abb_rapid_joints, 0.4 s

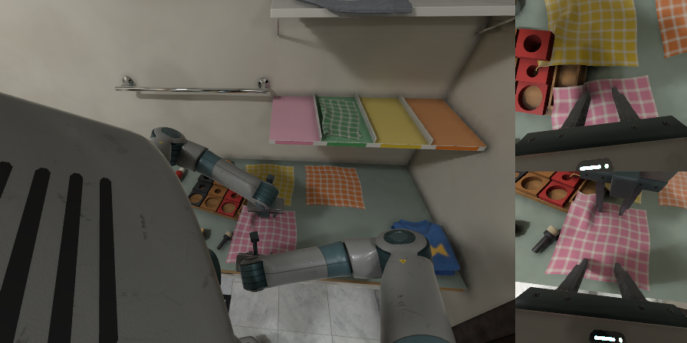R joints 69 -2 -121 114 22 -81 105, 423 151 18, 50 29 -82, 50 -86 0, 64. L joints 71 39 -106 110 44 -78 114, 584 235 17, 32 19 -93, 50 -86 0, 52. Torso joints 754. Base. Camera 110 -83 834, 57 43 -71, 58 -82 -3
T_ROB_R: MoveAbsJ [69.3,-2.3,-121.1,114.4,22.0,-80.7,105.4], vmax, fine, tool0;
T_ROB_R: g_MoveTo 64.3;
T_ROB_L: MoveAbsJ [71.1,38.6,-105.9,109.8,43.9,-78.3,113.8], vmax, fine, tool0;
T_ROB_L: g_MoveTo 52.1;
Set_torso [754.3];
Set_base [0.0,0.0,0.0];

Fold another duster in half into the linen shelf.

T_ROB_R: MoveAbsJ [69.1,-2.3,-121.2,114.1,21.7,-80.5,105.3], vmax, fine, tool0;
T_ROB_R: g_MoveTo 60.2;
T_ROB_L: MoveAbsJ [70.8,38.4,-106.0,109.2,43.9,-77.9,113.6], vmax, fine, tool0;
T_ROB_L: g_MoveTo 52.3;
